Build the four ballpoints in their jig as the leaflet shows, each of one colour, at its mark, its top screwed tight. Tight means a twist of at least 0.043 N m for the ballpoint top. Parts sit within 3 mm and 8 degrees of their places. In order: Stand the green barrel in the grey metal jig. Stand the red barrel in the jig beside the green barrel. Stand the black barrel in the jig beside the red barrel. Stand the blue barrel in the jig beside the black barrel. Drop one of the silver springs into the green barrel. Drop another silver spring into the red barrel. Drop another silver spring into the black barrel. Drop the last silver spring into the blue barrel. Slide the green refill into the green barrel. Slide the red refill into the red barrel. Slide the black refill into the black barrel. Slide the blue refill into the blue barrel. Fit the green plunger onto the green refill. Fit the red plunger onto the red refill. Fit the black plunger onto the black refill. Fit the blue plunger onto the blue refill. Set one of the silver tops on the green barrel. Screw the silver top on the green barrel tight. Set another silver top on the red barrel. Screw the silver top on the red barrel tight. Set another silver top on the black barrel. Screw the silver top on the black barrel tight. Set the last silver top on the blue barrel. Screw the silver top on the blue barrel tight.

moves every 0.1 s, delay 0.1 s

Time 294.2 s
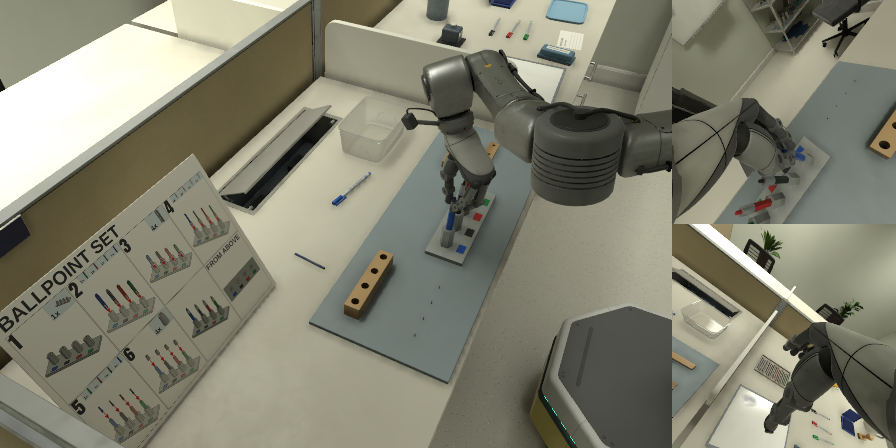C543 R620607600500600500411500546104t509490633i525612635m507613635r489613631e718590618 L558677463491599514443484580004t517461635i526442636m507441635r488453560e576602399

Lt500501500i500500499m501500500
L501500499499485501500i501500500m500499500
L501500500499459501500i500499500e500501501
L501500500500444500500t500500499i500499500m500498500
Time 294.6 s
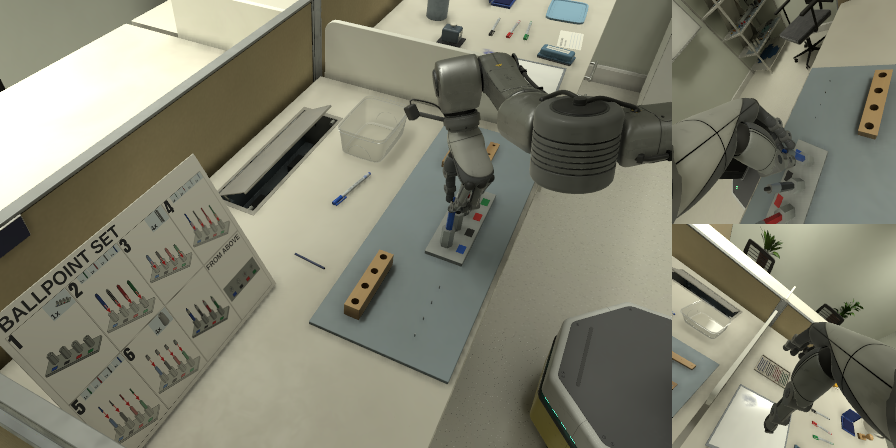C543 R620607600500600500411500546104t509490633i525612635m507613635r489613631e718590618 L558677463492599513451485586007t516463635i527441636m507440636r488453560e575599401

L501499500500440500500t500502500i500497500m500497500
L501499499500439500500t499506500i500492500m500492500r500501502e504500482
L502499499501440500500t499506500i499491500m500492500r500501505
L501499500501439500500t500503500i499494500m500495500r500501505
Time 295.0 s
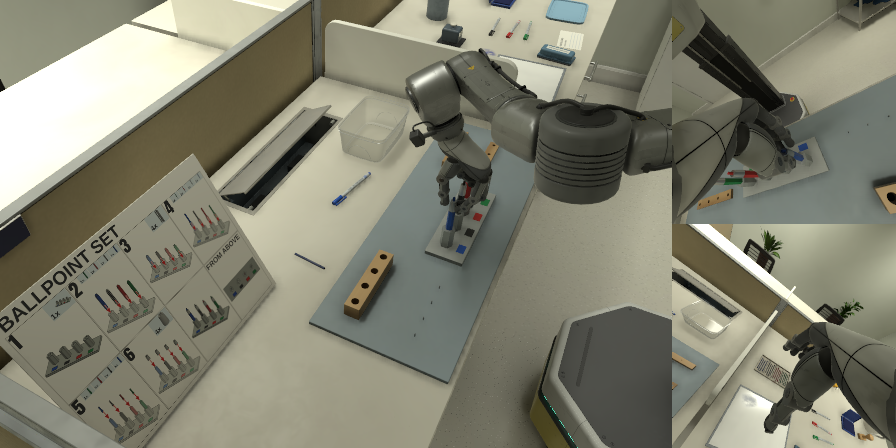C543 R620607600500600500411500546104t509490633i525612635m507613635r489613631e718590618 L558678463484599502403484521016t516467635i527435635m507434636r488454561e576600397

L501499500501439500500r501501506e509496469
L500499500501440500500t500499500r501501505
L500499500502440500500r500502504
L500499500502439500500r500502503e514490466
